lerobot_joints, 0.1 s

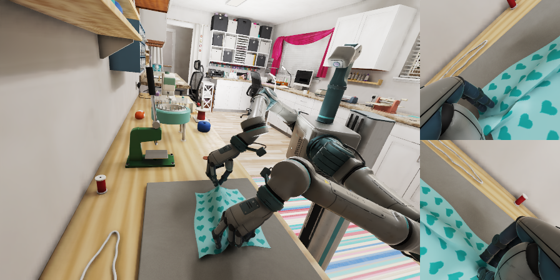R joints 120 -20 77 72 68 75 -128, 440 304 63, 0 0 -100, 91 42 0, 1, tips 17 37 120, 25 53 120, 6 53 122, -8 29 64, -17 31 57. L joints 111 125 84 131 -84 -89 57, 363 485 27, -1 0 -100, -91 -42 1, 60, tips 15 -12 122, 23 -85 123, 6 -89 123, -8 -30 73, -17 -31 64. Torso joints 627. Camera 402 848 431, 13 -92 -37, -98 -19 11
{"right_j1.pos": 120.2, "right_j2.pos": -19.8, "right_j3.pos": 77.2, "right_j4.pos": 72.4, "right_j5.pos": 68.0, "right_j6.pos": 74.7, "right_j7.pos": -127.9, "right_grip.pos": 1, "right_thumb_x.pos": 16.8, "right_thumb_y.pos": 37.3, "right_thumb_z.pos": 120.4, "right_index_x.pos": 24.6, "right_index_y.pos": 53.1, "right_index_z.pos": 120.4, "right_middle_x.pos": 6.3, "right_middle_y.pos": 53.0, "right_middle_z.pos": 122.1, "right_ring_x.pos": -7.5, "right_ring_y.pos": 29.2, "right_ring_z.pos": 64.1, "right_little_x.pos": -17.0, "right_little_y.pos": 30.6, "right_little_z.pos": 56.7, "left_j1.pos": 111.1, "left_j2.pos": 125.2, "left_j3.pos": 83.9, "left_j4.pos": 131.3, "left_j5.pos": -84.3, "left_j6.pos": -89.3, "left_j7.pos": 57.0, "left_grip.pos": 64, "left_thumb_x.pos": 15.0, "left_thumb_y.pos": -12.1, "left_thumb_z.pos": 121.8, "left_index_x.pos": 23.3, "left_index_y.pos": -84.9, "left_index_z.pos": 123.3, "left_middle_x.pos": 6.5, "left_middle_y.pos": -88.9, "left_middle_z.pos": 122.8, "left_ring_x.pos": -8.1, "left_ring_y.pos": -30.1, "left_ring_z.pos": 72.7, "left_little_x.pos": -17.3, "left_little_y.pos": -31.0, "left_little_z.pos": 64.1, "t1.pos": 626.8}

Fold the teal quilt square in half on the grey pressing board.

{"right_j1.pos": 120.2, "right_j2.pos": -19.8, "right_j3.pos": 77.2, "right_j4.pos": 72.5, "right_j5.pos": 68.0, "right_j6.pos": 74.7, "right_j7.pos": -127.9, "right_grip.pos": 0, "right_thumb_x.pos": 16.7, "right_thumb_y.pos": 51.9, "right_thumb_z.pos": 114.5, "right_index_x.pos": 21.7, "right_index_y.pos": 43.6, "right_index_z.pos": 116.5, "right_middle_x.pos": 5.5, "right_middle_y.pos": 44.8, "right_middle_z.pos": 118.0, "right_ring_x.pos": -7.9, "right_ring_y.pos": 29.2, "right_ring_z.pos": 63.5, "right_little_x.pos": -16.8, "right_little_y.pos": 30.6, "right_little_z.pos": 57.6, "left_j1.pos": 111.0, "left_j2.pos": 124.9, "left_j3.pos": 84.4, "left_j4.pos": 131.2, "left_j5.pos": -83.6, "left_j6.pos": -90.0, "left_j7.pos": 57.4, "left_grip.pos": 68, "left_thumb_x.pos": 15.1, "left_thumb_y.pos": -8.9, "left_thumb_z.pos": 121.8, "left_index_x.pos": 23.3, "left_index_y.pos": -86.9, "left_index_z.pos": 123.3, "left_middle_x.pos": 6.4, "left_middle_y.pos": -87.9, "left_middle_z.pos": 123.0, "left_ring_x.pos": -9.1, "left_ring_y.pos": -31.1, "left_ring_z.pos": 76.7, "left_little_x.pos": -18.3, "left_little_y.pos": -32.0, "left_little_z.pos": 68.1, "t1.pos": 626.7}
